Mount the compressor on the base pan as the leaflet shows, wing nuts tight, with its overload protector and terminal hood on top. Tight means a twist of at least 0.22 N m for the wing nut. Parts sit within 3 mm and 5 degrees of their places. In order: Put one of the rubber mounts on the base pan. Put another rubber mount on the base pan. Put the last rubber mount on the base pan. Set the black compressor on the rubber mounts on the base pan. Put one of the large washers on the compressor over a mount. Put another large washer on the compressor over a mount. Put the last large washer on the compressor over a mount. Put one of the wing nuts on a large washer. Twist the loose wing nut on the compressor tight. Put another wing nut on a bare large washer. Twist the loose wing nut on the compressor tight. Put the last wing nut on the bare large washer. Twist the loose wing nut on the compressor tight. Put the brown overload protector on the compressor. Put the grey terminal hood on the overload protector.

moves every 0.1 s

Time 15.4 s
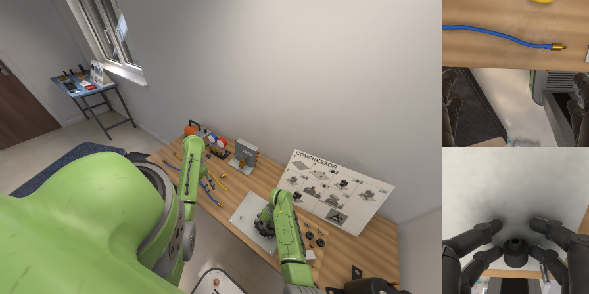C544 R550700311494599488583499444028t519479647i518523647m482523647r482477647e547626242 L469659352499600500580501440126t518574647i518426647m482426647r482574647e465616277

Rt500501500i500498500m500499500r500502500
Rt500503499i500495498m500494498r500506498
Ri500495498m500493498r500507498
R500498499t500505498i500494498m500491497r500508497
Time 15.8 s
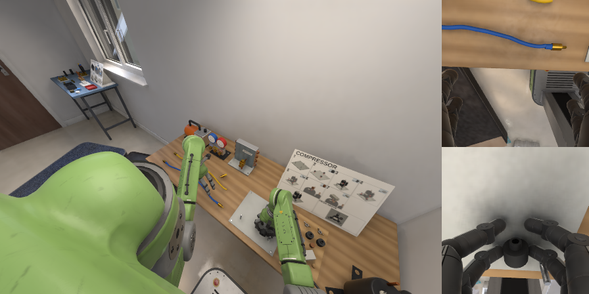C544 R550700311494599488583499444019t519482646i518518645m482522647r482478647e547626242 L469659352499600500580501440126t518574647i518426647m482426647r482574647e465616277

R500494500m500492498r500508498
R501491501
R501489503501500499500t500501500
R500490504503500498500
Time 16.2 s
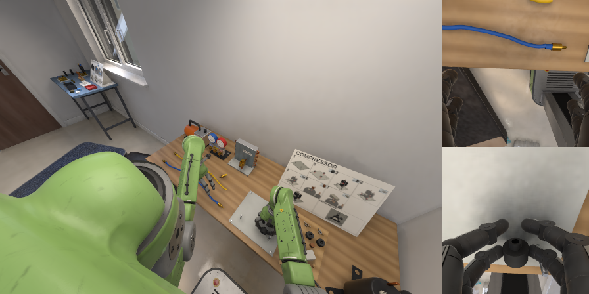C544 R551696312495599489583499444012t519486645i518514645m482522647r482478647e547625242 L469659352499600500580501440126t518574647i518426647m482426647r482574647e465616277

R500493505506500497500
R500496505509500495500t500495502i500504502m500496500r500503500
R500497506513499492500r500504500
R500497506517499490500m500495500r500505500
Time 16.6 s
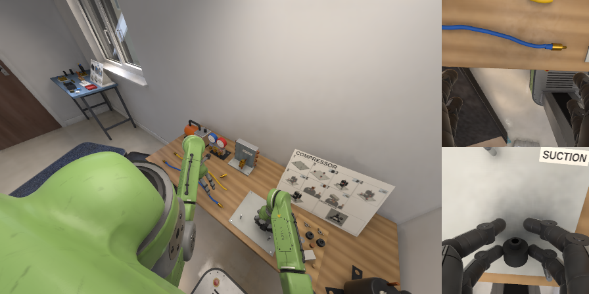C544 R551695315504600505583500444020t519482647i518517646m482522647r482478648e545628236 L469659352499600500580501440126t518574647i518426647m482426647r482574647e465616277

R500497506519500489500t500499500m500494499r500506499
R499498505522500487500m500493499r500507498
R498499505524499486500
R498498505525499485500m500492498r500508498
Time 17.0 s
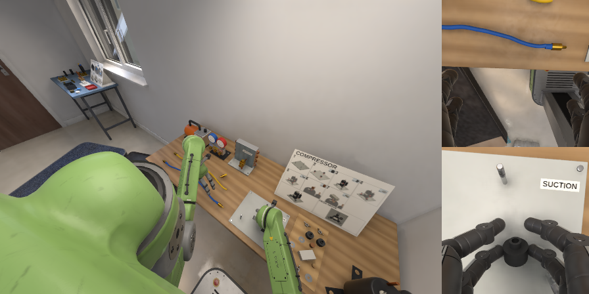C544 R551694320522590537583502445021t519481646i518518646m482522648r482478648e543634221 L469659352499600500580501440126t518574647i518426647m482426647r482574647e465616278

R498498504525499485500r500508497
R498499503526499485500m500491497r500509497
R498499502526500484500r500510497
R498500501525500485500m500490496
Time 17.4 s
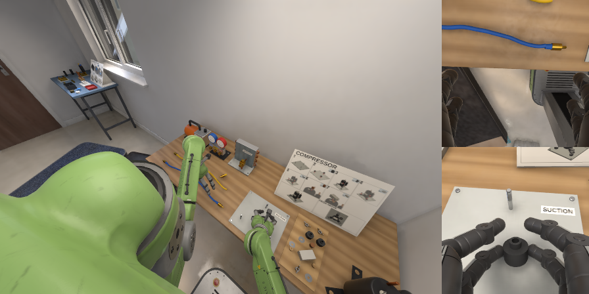C544 R551692323540564565584503446021t519481646i518518646m482522648r482479647e543639207 L469659353499600500580501440126t518574647i518426647m482426647r482574647e465616278

R497501501524499486500m500489496r500510497
R497502500522499486500r500511497
R497503500520499487500m500489496
R498503499517499490500m500488496r500512496
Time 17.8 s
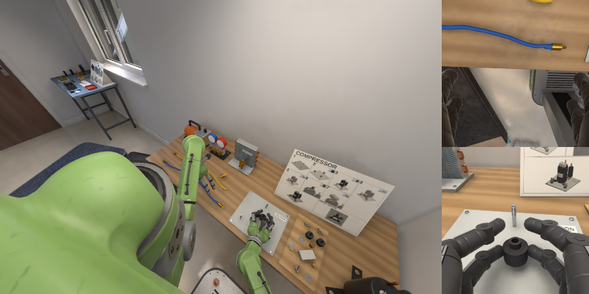C544 R550692324548533581585503448021t519481646i518518646m482521647r482478647e544643203 L469659353499600500580501440126t518574647i518426647m482426647r482574647e465616278

R498505498514500492500r500513496
R499508498510500494500m500488496
R499510499506500496500m500487496r500514496
R499510499503500498500r500514495
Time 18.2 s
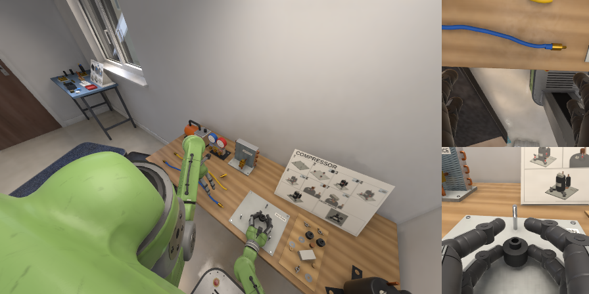C544 R550695324550519584585503448021t519481646i518518646m482521647r482479647e544646205 L469659353499600500580501440126t518574647i518426647m482426647r482574647e465616278

R499508499m500486496r500515495
R500505499
Rm500485495r500516495
hold
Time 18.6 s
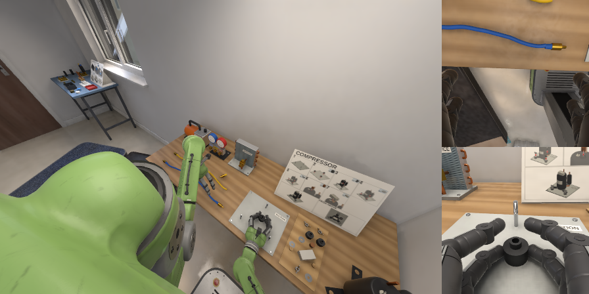C544 R550696324550518585586503448021t519481646i518518646m482521647r482479647e543646207 L469659353499600500580501440126t518574647i518426647m482426647r482574647e465616278

Rm500484495
Rr500516494
Rt500494500i500507500m500490495r500510495
Rt500488500i500512500m500496496r500503496
Rt500487500i500514500m500501497r500498497
Rt500491500m500503498r500496498
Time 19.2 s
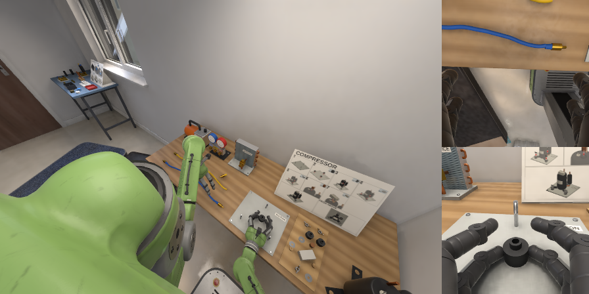C544 R550697324550518584586503448041t519471646i518528647m482522645r482478645e543646207 L469659353499600500580501440126t518574647i518426647m482426647r482574647e465616278

Rm500505499r500495499
Rm500507501r500493501
Rm500508502r500492502
hold
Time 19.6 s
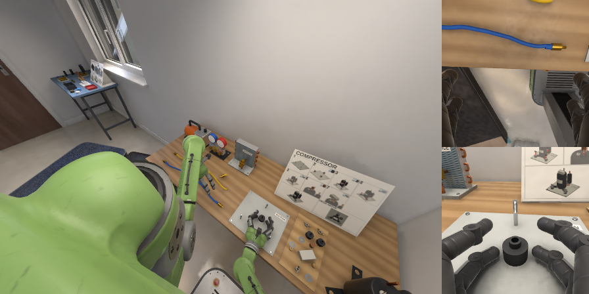C544 R550697324550518584586503448050t519467646i518533647m482529645r482471645e543646207 L469659353499600500580501440126t518574647i518426647m482426647r482574647e465616278

R500497499m500504501
R500494499498500501500r500498501
R501491500495500503500
R501489500491500505500
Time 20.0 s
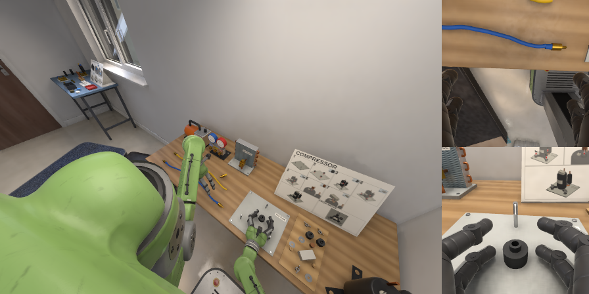C544 R550695324550523584586503448050t519467646i518533647m482532646r482467646e544646205 L469659352499600500580501440126t518574647i518426647m482426647r482574647e465616278

R500490500487500508500
R500493500483500510500
R501496501480501512500
R501497502478501513500
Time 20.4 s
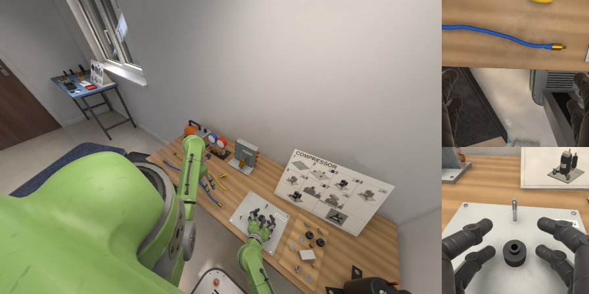C544 R550693324546544577585502447050t519467646i518533647m482533646r482467647e544642204 L469659353499600500580501440126t518574647i518426647m482426647r482574647e465616278

R501498502476500514500
R501499502475499515500
R500500502474499516500
R500501501474500515500
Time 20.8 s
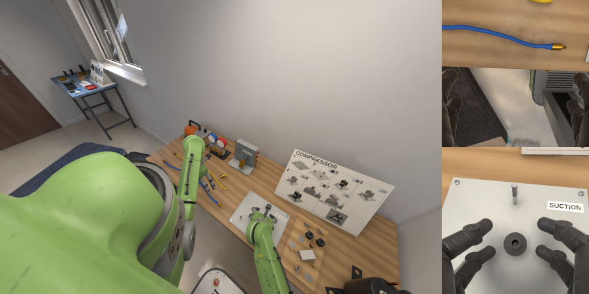C544 R550694324533576555584502447050t519467646i518533647m482533646r482467647e542637215 L469659353499600500580501440126t518574647i518426647m482426647r482574647e465616278

R501501501475500515500
R502501501476500514500
R502502501477500513500
R501502501480500511500
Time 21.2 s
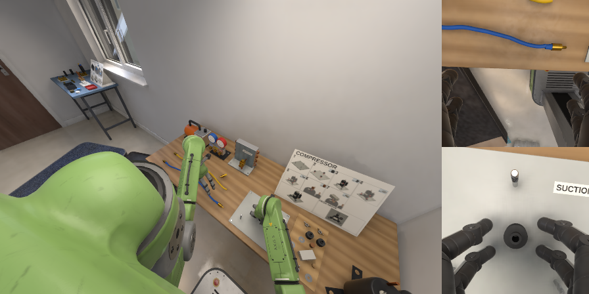C544 R550696324512597520584500447050t519467646i518533647m482533646r482467647e543631234 L469659352499600500580501440126t518574647i518426647m482426647r482574647e465616278

R501501501484500509500
R501501500488500507500
R501503499492500505500
R501506498
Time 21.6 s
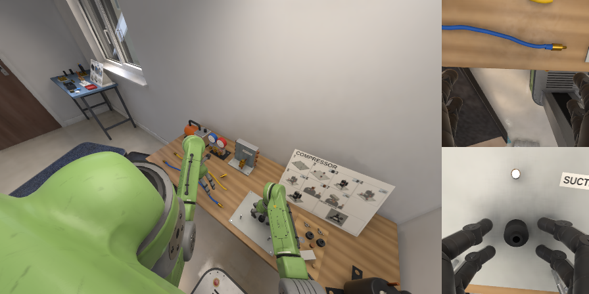C544 R549697323501600501585499447050t519467646i518533647m482533646r482467647e545625246 L469659352499600500580501440126t518574647i518426647m482426647r482574647e465616277

R500508498
R500507498
R500504499
hold
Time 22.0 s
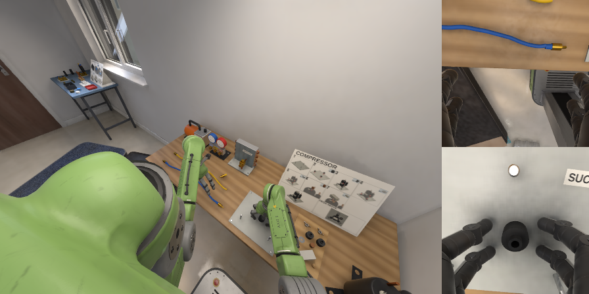C544 R549700323501600500585499447050t519467646i518533647m482533646r482467647e545626246 L469659352499600500580501440126t518574647i518426647m482426647r482574647e465616277

hold
hold
Rt500505500i500494500m500495500r500506500
Rt500511500i500489500m500489500r500511500
Rt500512500i500488500m500489500r500512500
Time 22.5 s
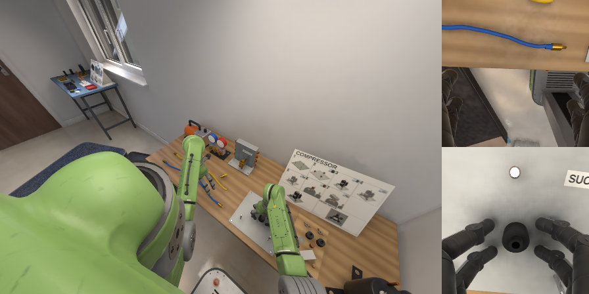C544 R549700323501600500585499447045t519470647i518531647m482531646r482469647e545626246 L469659352499600500580501440126t518574647i518426647m482426647r482574647e465616277

Rt500512500i500488500m500489500r500512500
Rt500510500i500489500m500489500r500511500
Rt500506498i500490497m500491498r500510497
Rt500501500i500498500m500499500r500502500
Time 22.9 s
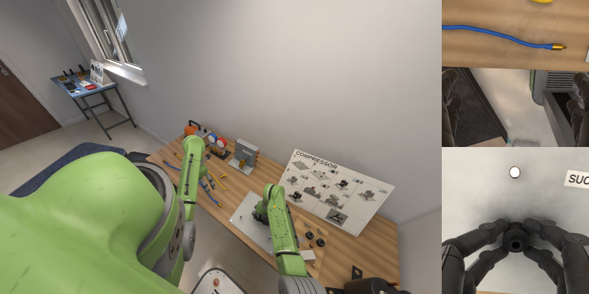C544 R549700323501600501585499447016t519484647i518516647m482517646r482484647e545626246 L469659352499600500580501440126t518574647i518426647m482426647r482574647e465616277

Rt500502500i500498500m500498500r500502500
Rt500508497i500488496m500489496r500512496
Rt500518492i500474487m500474488r500526487
Rt500519491i500473485m500473486r500527485
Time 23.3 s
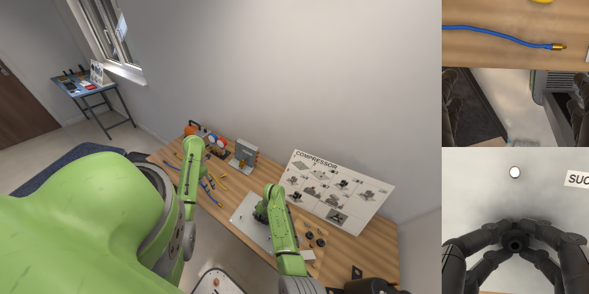C544 R549700323501600501585499447004t519489645i518510645m482509644r482491644e545626246 L469659352499600500580501440126t518574647i518426647m482426647r482574647e465616277

Rt500510496i500485493m500487495r500514494
R499495499t499507497i500488495m500491496r500511495
R497488499t499505498i500490496m500493497r500509496
R488482500t499504498i500492497m500495498r500508497
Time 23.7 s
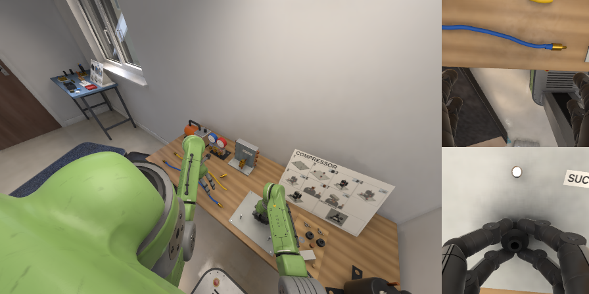C544 R549698324501600501585500447004t519490645i518510645m482509644r482491644e545626246 L469659352499600500580501440126t518574647i518426647m482426647r482574647e465616277

R476480500t499503499i500493497m500496499r500506498
R467478499i500494498m500497499r500505498
R462477498t499503499r500504498
R461479498499499500500t499503499i500495498m500498499
